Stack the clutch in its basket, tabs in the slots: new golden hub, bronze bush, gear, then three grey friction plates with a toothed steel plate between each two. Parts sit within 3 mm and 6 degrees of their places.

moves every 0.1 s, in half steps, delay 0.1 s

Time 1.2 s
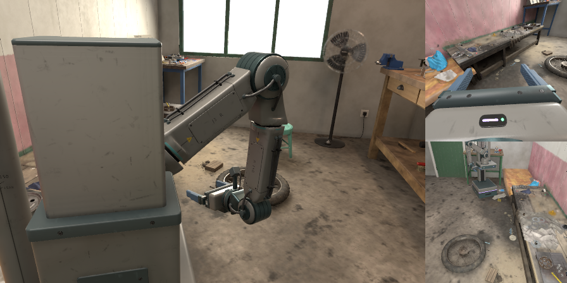C520 R493619468441519578580502560110e524520420

hold
R506506501496504499500
R515518503491508496500
R526530504484514491500
R534538507479518488500
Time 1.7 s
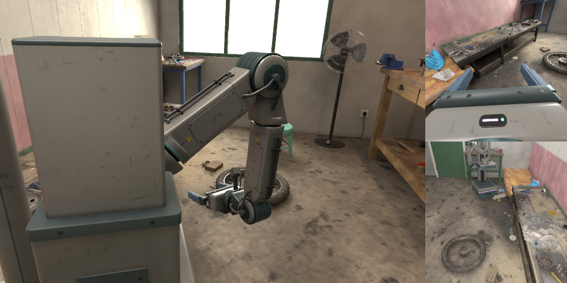C520 R495621468444523580582503557110e524520420

R541544507477520487500
R543548507475522487500
R545548506475524487500
R545546506474524485500
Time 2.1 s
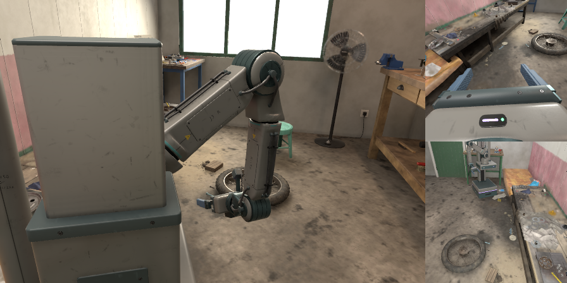C520 R504631470460542581590504543110e522519422

R542546505474522485500
R540544503475520487500
R535538502479518490500
R527526502484514491500
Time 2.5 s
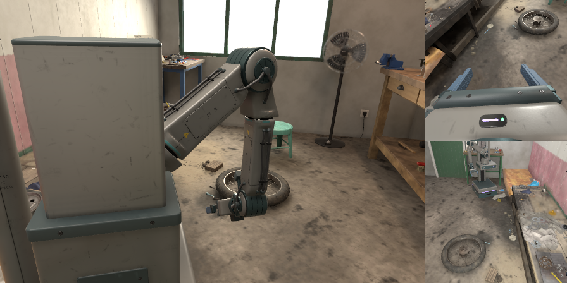C520 R513640471477559577596502527110e519518427

R515516501490508494500
R506506501495504497500
hold
hold
